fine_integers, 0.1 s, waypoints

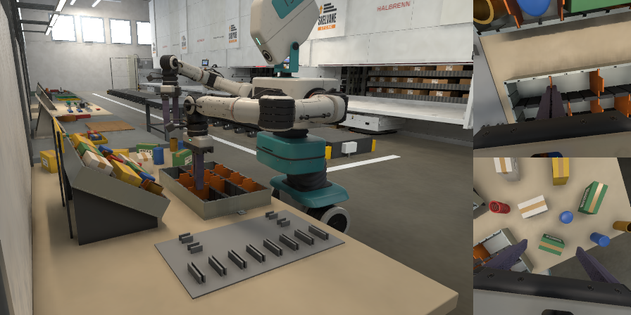R 413 -367 1038, 0 0 -100, -50 -87 0, 128. L 442 95 905, 0 1 -100, 12 -99 -1, 2. Base. Camera 747 1058 1259, -40 -88 -25, -91 41 1
41256,-36716,103755,30344,-8050,5,12800,44181,9475,90479,-31297,-1859,16,202,0,0,0

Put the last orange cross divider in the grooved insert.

41264,-36749,103800,30342,-8048,3,12800,44168,9465,89401,-31325,-1898,-13,2,32,0,-5
